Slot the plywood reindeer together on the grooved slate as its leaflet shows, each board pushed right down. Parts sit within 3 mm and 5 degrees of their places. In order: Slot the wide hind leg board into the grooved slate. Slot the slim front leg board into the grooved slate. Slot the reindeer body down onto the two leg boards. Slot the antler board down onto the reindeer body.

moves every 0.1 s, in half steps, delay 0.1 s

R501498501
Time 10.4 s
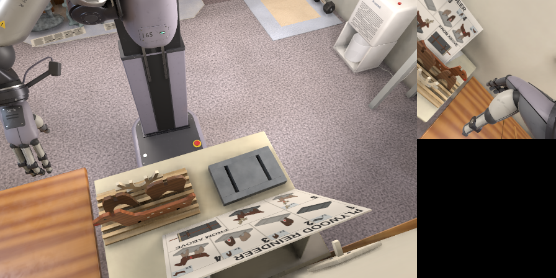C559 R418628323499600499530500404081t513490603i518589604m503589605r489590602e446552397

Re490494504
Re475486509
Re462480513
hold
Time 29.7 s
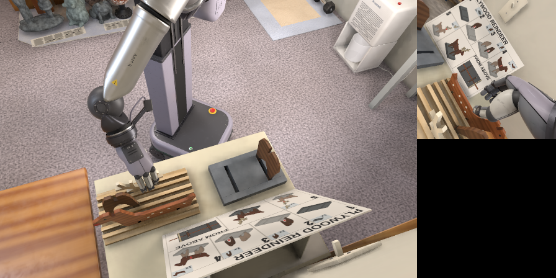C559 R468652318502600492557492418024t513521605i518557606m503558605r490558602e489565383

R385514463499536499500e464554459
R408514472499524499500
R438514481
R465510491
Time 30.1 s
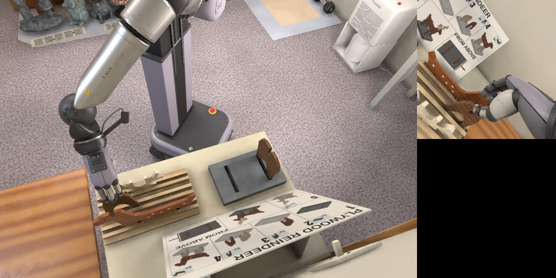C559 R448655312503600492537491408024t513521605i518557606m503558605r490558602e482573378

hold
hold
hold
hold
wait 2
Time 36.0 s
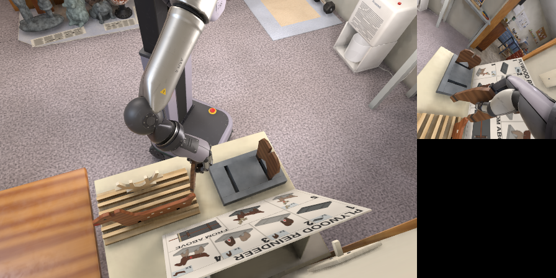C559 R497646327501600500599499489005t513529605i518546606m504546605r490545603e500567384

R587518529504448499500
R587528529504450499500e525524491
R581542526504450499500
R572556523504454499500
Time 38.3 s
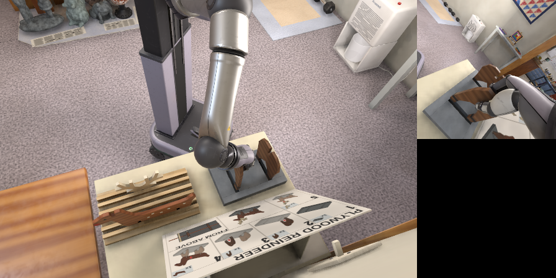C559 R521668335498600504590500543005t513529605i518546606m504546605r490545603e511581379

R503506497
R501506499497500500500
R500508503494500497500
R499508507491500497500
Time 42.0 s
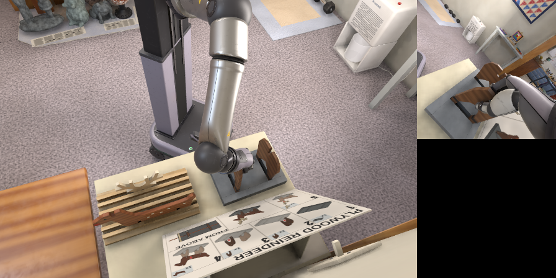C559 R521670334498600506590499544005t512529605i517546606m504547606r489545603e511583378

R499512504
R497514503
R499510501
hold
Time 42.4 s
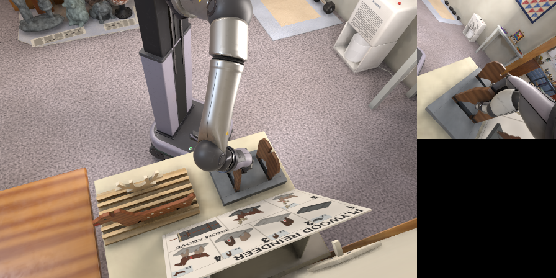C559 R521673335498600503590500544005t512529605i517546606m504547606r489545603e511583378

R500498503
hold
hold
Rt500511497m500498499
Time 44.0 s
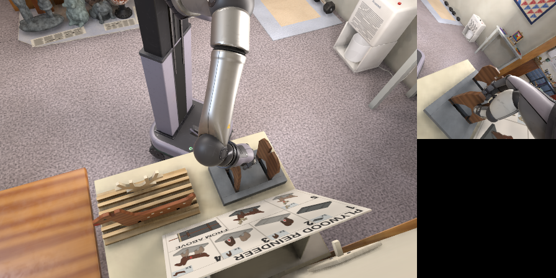C559 R521665335498600503590500544025t512520605i518558606m504558605r490556602e512579380

R480446492500522500500
R466454483499532501500
R452464475497540500500t500501500
R443474470497544500500
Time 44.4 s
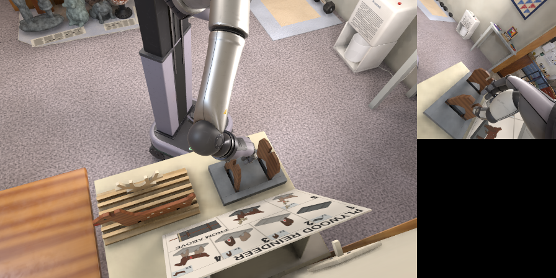C559 R519656334498600503594500534027t513519605i518559606m504559605r489559602e511573383

R437484470497548500500e467486496
R436490468499550501500e469490495
R439496468499550501500
R442500471497550503500
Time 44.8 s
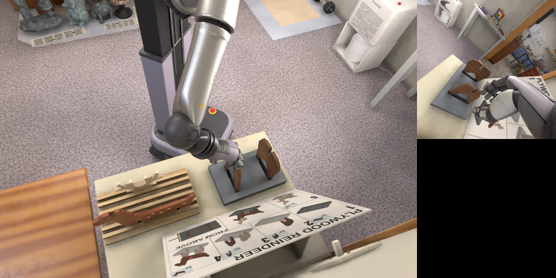C559 R509652329499600502600501508026t513520604i518559606m504559605r489559602e506571383

R444504471496550501500
R446506472497550500500
R447508474497548500500
R447510474497548500500
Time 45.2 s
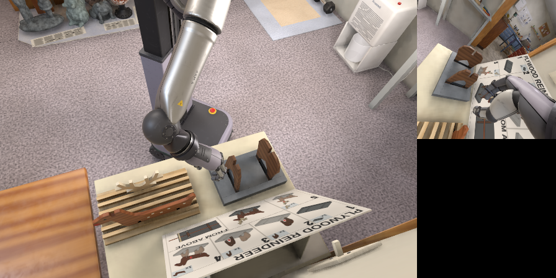C559 R501653324499600501598501481026t513520604i518559606m504559605r489559602e503570382

R449512472497548500500
R449514472497550500500
R450516474499550501500
R450516474499550501500e487508490
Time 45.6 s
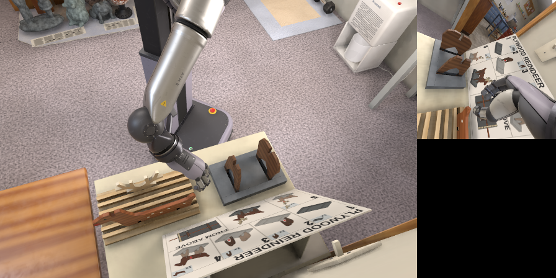C559 R493655320499600500589501455026t513520604i518559606m504559605r489559602e501571381

R449518472499550501500e486510489
R447518471497550500500
R446520472497550500500
R444524471497550500500
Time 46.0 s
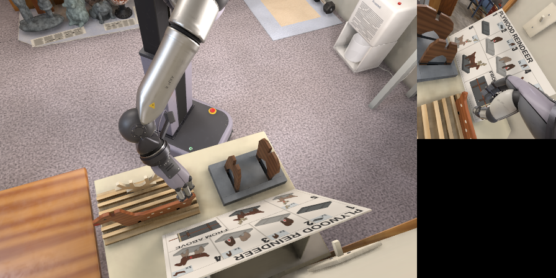C559 R486658316499600500576501435026t513520604i518559606m504559605r489559602e499573380

R443528470497550500500
R442532468497548500500
R443536470497544500500
R449538472499536501500
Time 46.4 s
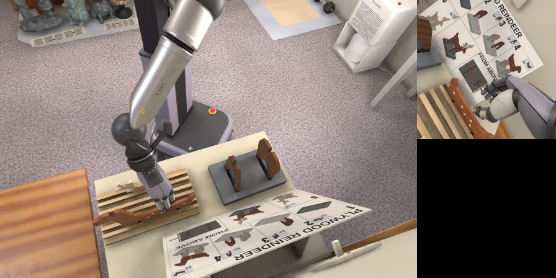C559 R476663310499600499552500415026t513520604i518559606m504559605r489559602e497576377

R460538478499526501500
R473536485
R484526493
hold
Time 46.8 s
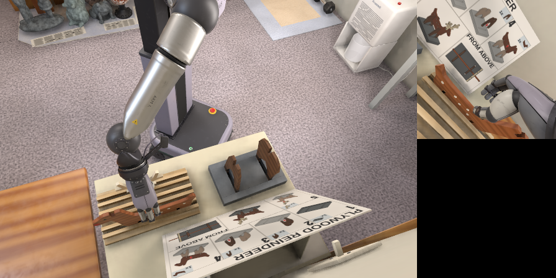C559 R469669306499600499537500407026t513520604i518559606m504559605r489559602e494581374

hold
hold
hold
R501510501
R501522501
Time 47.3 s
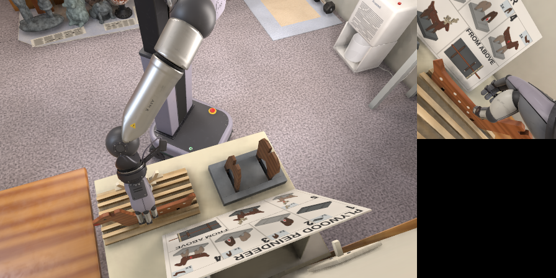C559 R468671306498600499536499407026t513520604i518559606m504559605r489559602e493583373

R501540501
R499550501
R500550503
R500540503t500504500i500494500m500495500r500496500
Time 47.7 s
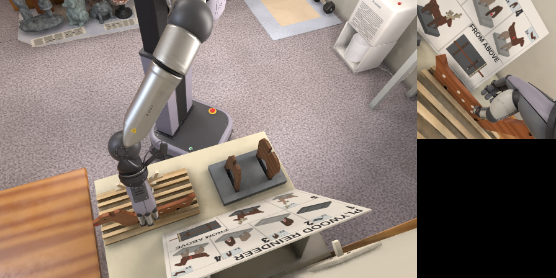C559 R468676305498600499536500407026t513520604i518559606m504559605r489559602e492586371

R500526503t500505500i500493500r500495500e482514493
R500516503t500505500i500493500m500494500r500495500
Rt500504500i500493500m500494500r500495500
Rt500504500i500493500m500494500r500495500
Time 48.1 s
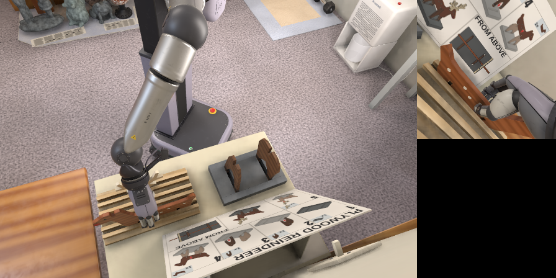C559 R468682306498600499536499407016t513524604i518553606m504554606r489554602e489588370

Rt500504500i500493499m500494499r500495500
Rt500505500i500493499m500494500r500495500
Rt499500500i500498499m500495500r500495500
Rt500502499i500498499m500500499r500493500
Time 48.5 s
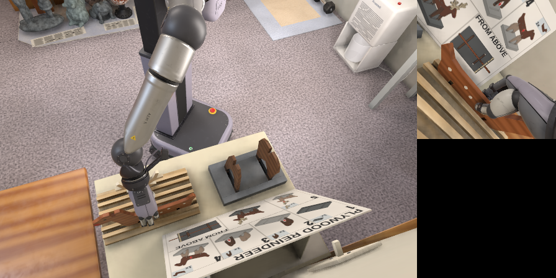C559 R468682306498600499536499407006t513527605i518546606m504547605r489548602e489588370

Rt500508498i500496499m500500499r500493500
R501498501t501513496i499494498m500499499r500496499
R501488501t501515496i499493498m500497499
R501476501r501495498
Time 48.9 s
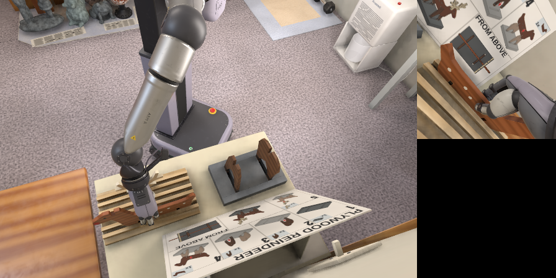C559 R468682305498600499536499407006t513527605i518545606m503546605r488544603e489588370

R501460501m500498499r501496498
R501448501t501513496i500493497
R503450503r502495498
R501458501r501496499
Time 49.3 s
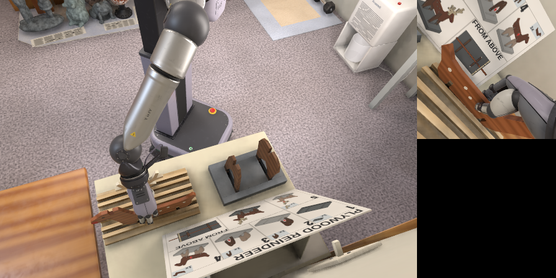C559 R468678305499600499536499407005t513528605i518545606m503545605r489544603e490586371

R501474501
hold
hold
hold
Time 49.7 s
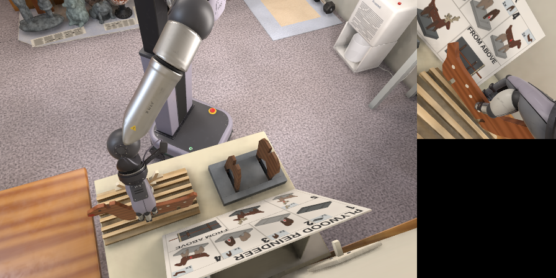C559 R468673305499600499536499407005t513528605i518545606m503545605r489543603e492583372

hold
R504480504
R511460508
R531436519500498500500
R556420529500496500500
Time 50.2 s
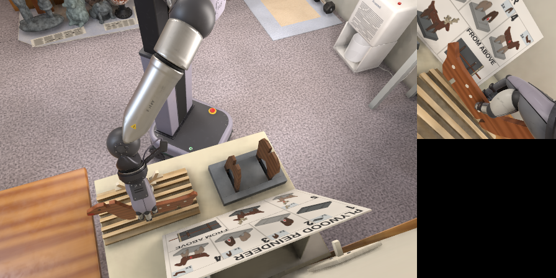C559 R469671306499600499536500407005t513528605i518545606m503545605r489543603e493582373

R580414541500494500500
R597414552500494500500
R610420559501492501500e575434578
R617428566501492501500r501496498e576440585
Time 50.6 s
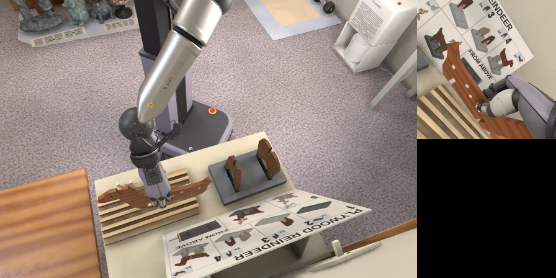C559 R479658311499600499538499408005t513528605i518545606m503545605r489543603e503573381

R620436566501492501500
R623444566501492501500
R624452565501492501500
R628462566500492500500
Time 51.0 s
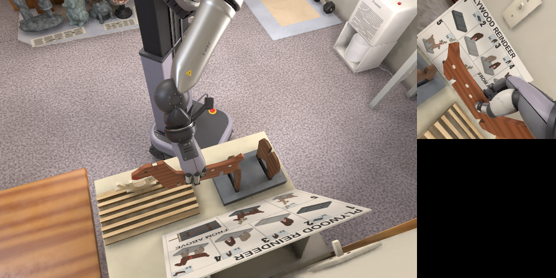C559 R498647321498600499542500409005t514528605i518545606m503545605r489542603e516564395

R627474568500492500500
R627488568500492500500
R614506561
R597520552501496501500
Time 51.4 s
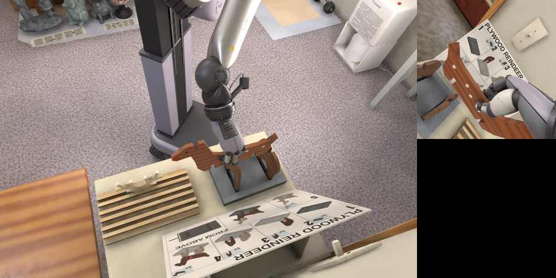C559 R519642331498600499546500411005t514528605i518545606m503545605r489542603e527561410

R566532539t499513496m500499500
R539536526
R517526514501498499500
R507514507
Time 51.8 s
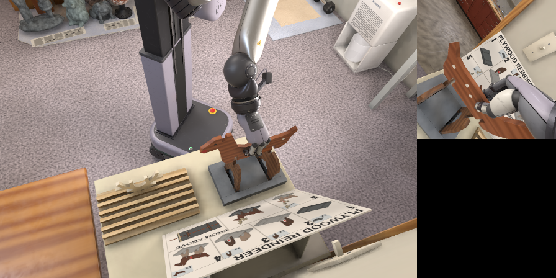C559 R531647338497600499548501412005t514528605i518545606m503545605r489542603e533564417

hold
hold
hold
hold
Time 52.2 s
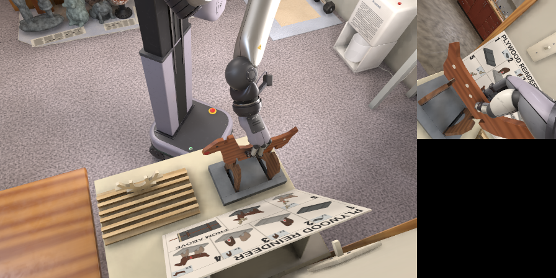C559 R532649338498600500548501412005t514528605i518545606m503545605r489542603e534565417

hold
hold
R497496503
hold
hold
Rt498513496m500499499
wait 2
R503504503
R504510504499498501500
